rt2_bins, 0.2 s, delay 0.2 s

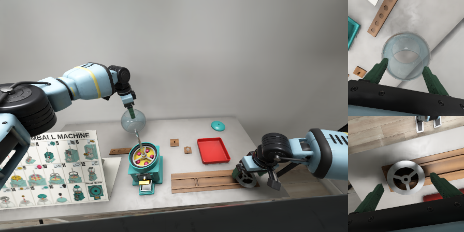R 295 -344 47, 0 0 -100, 1 100 0, 107. L 622 191 165, 0 0 -100, 91 42 0, 79. Base. Camera 115 -7 576, 74 -6 -67, -8 -100 0

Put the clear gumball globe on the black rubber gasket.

0 128 128 128 128 128 128 7 120 124 145 128 128 128 115 128 128 128
